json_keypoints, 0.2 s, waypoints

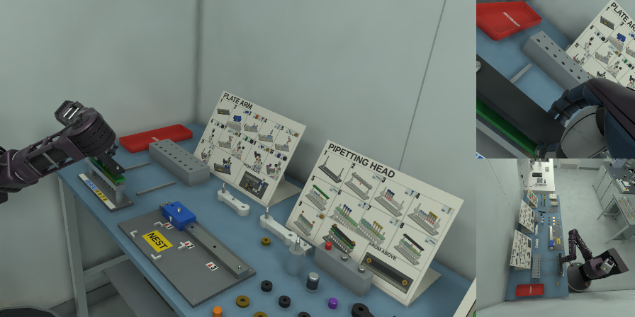R 386 -180 133, 3 2 -100, 96 -26 3, 28, tips 12 18 105, 20 59 105, 5 59 105, -8 36 47, -19 36 43. Base. Camera -433 -1224 800, 75 48 -45, 56 -82 7
{"arm": {"points": [382.3, -182.2, 253.3, 363.1, -173.2, 132.8, 409.6, -185.8, 134.1], "thumb": [12.1, 18.2, 104.6], "index": [19.8, 59.1, 105.3], "middle": [4.8, 59.0, 105.4], "ring": [-8.1, 35.8, 46.7], "little": [-18.5, 35.5, 42.5]}, "base": [0.0, 0.0, 0.000]}

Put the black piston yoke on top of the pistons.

{"arm": {"points": [382.5, -182.3, 252.6, 369.6, -175.1, 132.3, 402.1, -183.9, 133.0], "thumb": [12.2, 26.2, 103.2], "index": [19.8, 55.9, 104.3], "middle": [5.3, 55.2, 103.9], "ring": [-8.2, 36.0, 46.5], "little": [-18.2, 35.1, 42.9]}}
